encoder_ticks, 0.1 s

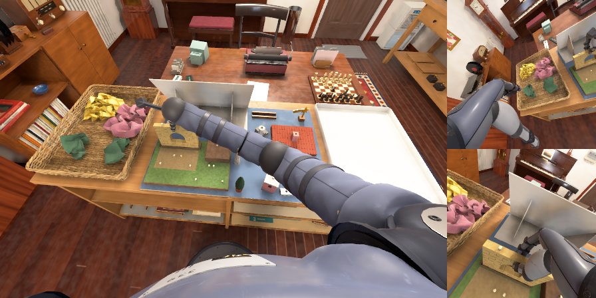R joints 49 -1 -57 73 10 -78 79, 623 82 166, 6 27 -96, 96 -29 -2, 12, tips 16 31 124, 22 58 125, 7 58 125, -10 43 56, -22 42 51. L joints 6 74 39 117 81 -102 17, 398 463 464, 0 0 -100, -100 0 0, 96, tips 15 12 123, 21 -106 124, 4 -106 125, -13 -107 122, -28 -104 102. Torso joints 827. Base. Head -11 56. Camera 120 -14 707, 55 -11 -83, -20 -98 0
2607,2035,1396,2882,2159,1158,2944,12,16,31,124,22,58,125,7,58,125,-10,43,56,-22,42,51,2120,2889,2489,3377,2966,884,2237,96,15,12,123,21,-106,124,4,-106,125,-13,-107,122,-28,-104,102,827,0,0,2048,1917,2686

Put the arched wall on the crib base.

2606,2036,1394,2885,2153,1158,2946,0,19,64,109,21,40,118,5,43,117,-11,42,56,-22,42,51,2120,2889,2489,3377,2966,884,2237,96,15,12,123,21,-106,124,4,-106,125,-13,-107,122,-28,-104,102,827,0,0,2048,1917,2686
